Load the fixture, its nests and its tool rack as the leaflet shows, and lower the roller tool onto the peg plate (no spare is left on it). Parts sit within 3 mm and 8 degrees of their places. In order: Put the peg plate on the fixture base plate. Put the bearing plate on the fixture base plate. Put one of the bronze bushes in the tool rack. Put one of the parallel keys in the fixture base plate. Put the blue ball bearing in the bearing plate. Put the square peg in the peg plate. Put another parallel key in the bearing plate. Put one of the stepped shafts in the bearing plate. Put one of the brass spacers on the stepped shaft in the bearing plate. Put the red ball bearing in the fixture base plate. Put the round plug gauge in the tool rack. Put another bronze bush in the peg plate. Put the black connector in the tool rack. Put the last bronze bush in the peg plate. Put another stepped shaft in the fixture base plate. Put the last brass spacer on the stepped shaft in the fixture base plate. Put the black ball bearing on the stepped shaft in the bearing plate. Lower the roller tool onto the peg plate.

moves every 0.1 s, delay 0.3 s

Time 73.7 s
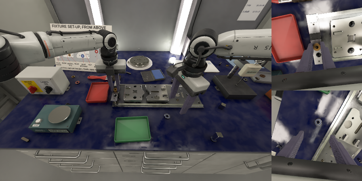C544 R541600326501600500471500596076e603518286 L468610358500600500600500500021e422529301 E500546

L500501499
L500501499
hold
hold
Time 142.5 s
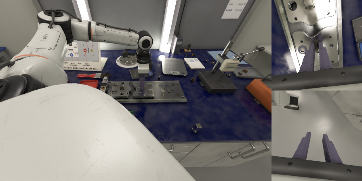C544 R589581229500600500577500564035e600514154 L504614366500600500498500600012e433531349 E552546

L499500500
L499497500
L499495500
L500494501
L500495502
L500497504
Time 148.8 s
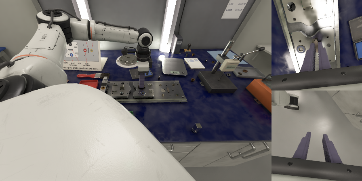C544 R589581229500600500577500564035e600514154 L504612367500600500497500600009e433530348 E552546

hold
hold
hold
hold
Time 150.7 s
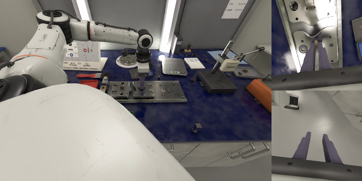C544 R589581229500600500577500564035e600514154 L504613366500600500497500600009e432531348 E552546

L500501499
hold
hold
L500501500
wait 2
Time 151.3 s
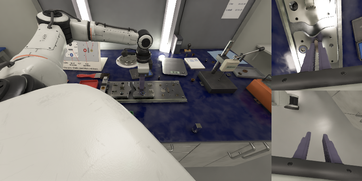C544 R589581229500600500577500564035e600514154 L504613366500600500497500600009e433531348 E552546

L500502500
L501502501
L501503501
hold
L500503500
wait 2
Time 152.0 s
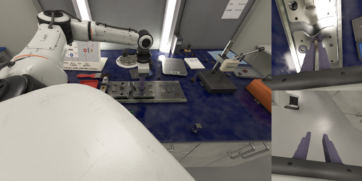C544 R589581229500600500577500564035e600514154 L504614366500600500497500600009e433531349 E552546

hold
hold
L500500500500500500511
hold
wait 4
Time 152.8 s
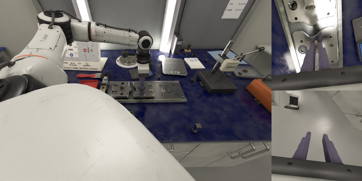C544 R589581229500600500577500564035e600514154 L504614366500600500497500600010e433531348 E552546

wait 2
L500495500500500500510
L499490500
L499485500
L501481502
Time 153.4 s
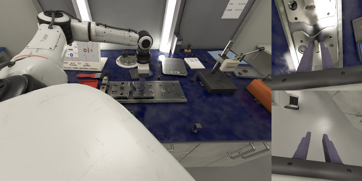C544 R589581229500600500577500564035e600514154 L504614366500600500497500600020e433531348 E552546

L506479507499503500500e507490501
L513480512500506500500
L519488516500509501500
L522498518500510501500
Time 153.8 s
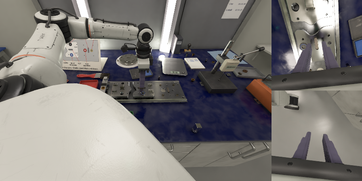C544 R589581229500600500577500564035e600514154 L505607366500600500498500600030e432530348 E552546

L525502521500511500500
L526502522500511499500
L525502522501511499500
L523502522501511500500
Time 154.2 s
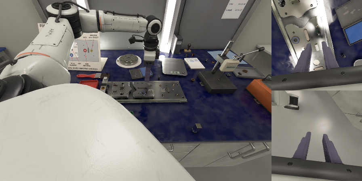C544 R589581229500600500577500564035e600514154 L513603374499600500511501599030e441526350 E552546

L522502522501511500500e533500499
L522502522501511499500e532501498
L519501520501510499500
L516502516501508500500
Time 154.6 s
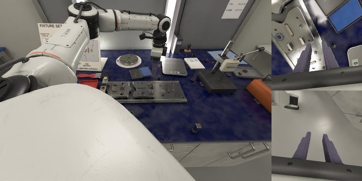C544 R589581229500600500577500564035e600514154 L522604383499600499526501596030e456527351 E552546

L512502512501506500500
L509500509501504500500
L505500505
hold
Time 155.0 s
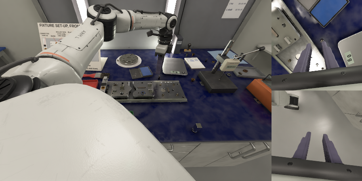C544 R589580229500600500577500564035e600514154 L531604392500600500541500591030e469528350 E552546

hold
hold
L500502501500500500497
L501505502
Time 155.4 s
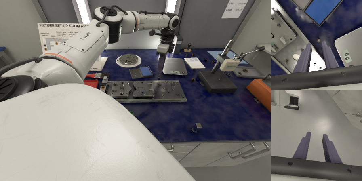C544 R589580229500600500577500564035e600514154 L533604393500600500544500590030e474529349 E552546

L502509502
L502511503500500500497
L502513503
L502516502
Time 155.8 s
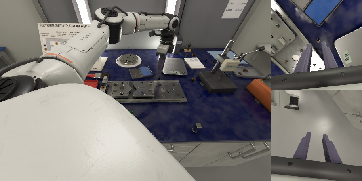C544 R589580229500600500577500564035e600514154 L533606394500600500544500590027e474529349 E552546

L501517501
L501517501
L500515500
L500512500
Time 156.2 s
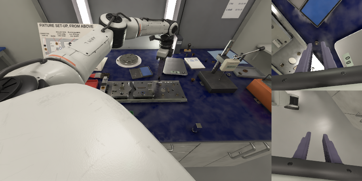C544 R589580229500600500577500564035e600514154 L534612395499600500544500590024e477533349 E552546

L500508500
L501506500
hold
L500501500
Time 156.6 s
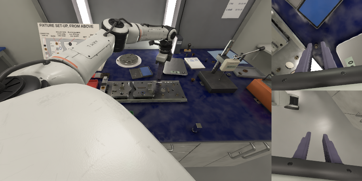C544 R589580229500600500577500564035e600514154 L534618395499600500544500590024e478536349 E552546

hold
hold
hold
hold
L499500499
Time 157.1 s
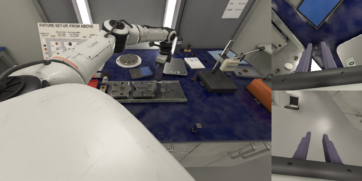C544 R589580229500600500577500564035e600514154 L534619395500600500544500590024e478537349 E552546

hold
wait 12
L500500500500500500495
hold
hold
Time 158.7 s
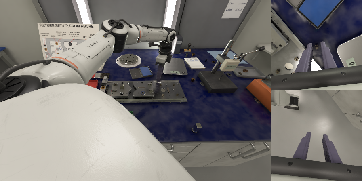C544 R589580229500600500577500564035e600514154 L534619395500600500544500590024e477537349 E552546

hold
L500500500500500500495
hold
L500500500500500500496
hold
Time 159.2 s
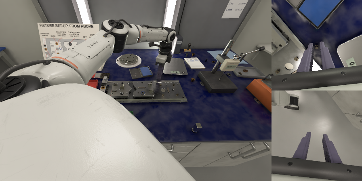C544 R589580229500600500577500564035e600514154 L534619395500600500544500590014e477537349 E552546

L500500500500500500497
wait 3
L499496501
L499491501500500500497
L500485500e498490500
L500480500e498488500
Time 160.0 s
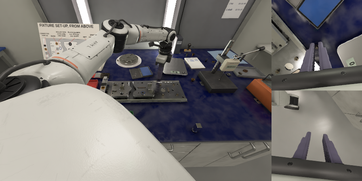C544 R589580229500600500577500564035e600514154 L534619395500600500544500590011e477537349 E552546

L499475500e497486500
L497475498
L491476494
L483481490
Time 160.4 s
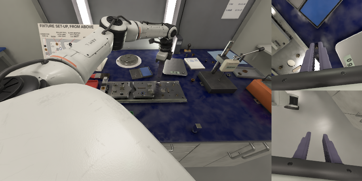C544 R589581229500600500577500564035e600514154 L534615395500600500544500590011e477534349 E552546

L478489486
L476496485
L476500485
L476501485
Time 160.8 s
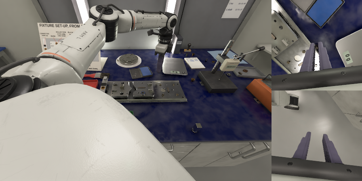C544 R589580229499600500577500564035e600514154 L531604393500600501544500590011e469527350 E552546

L475500484e470497499
L474500485
L475500484
L477501484
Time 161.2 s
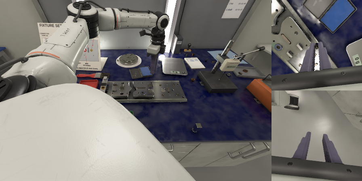C544 R589580229499600500577500564035e600514154 L519602386500600501544499590011e454526351 E552546

L482504488
L487507493
L493509497
L498510499
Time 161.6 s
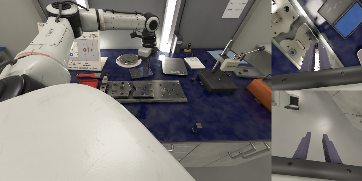C544 R589580229499600500577500564035e600514154 L509602379500600501544499590011e440526350 E552546

hold
L500502500
hold
hold
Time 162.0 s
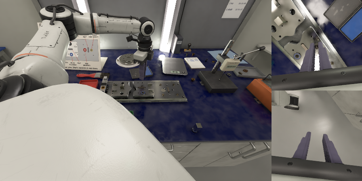C544 R589580229500600500577500564035e600514154 L505606377500600500544500590011e436528349 E552546

L500501500
L500502499
L501503499
L501504500
L501504500
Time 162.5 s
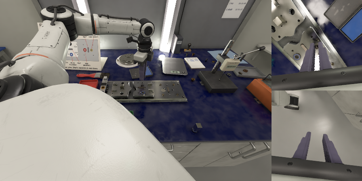C544 R589580229500600500577500564035e600514154 L505606377500600500544500590011e437528349 E552546

L500505500
L500505500
L500504500
L500503500
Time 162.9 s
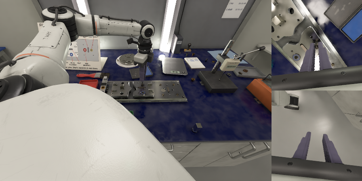C544 R589580229500600500577500564035e600514154 L505608376500600500544500590011e437529349 E552546

L500503500
hold
hold
hold
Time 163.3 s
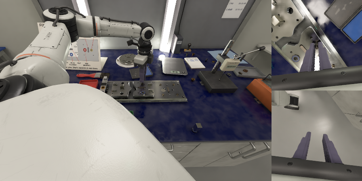C544 R589580229500600500577500564035e600514154 L505610376500600500544500590011e437529349 E552546

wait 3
L499500499
L499501499
L500501500
hold
hold
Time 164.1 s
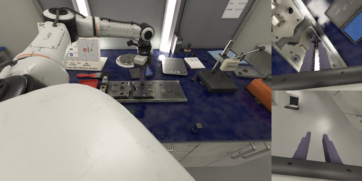C544 R589580229500600500577500564035e600514154 L505610376500600500544500590011e437529349 E552546

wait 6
L499501500
hold
L500501500
L500501500
L500502500
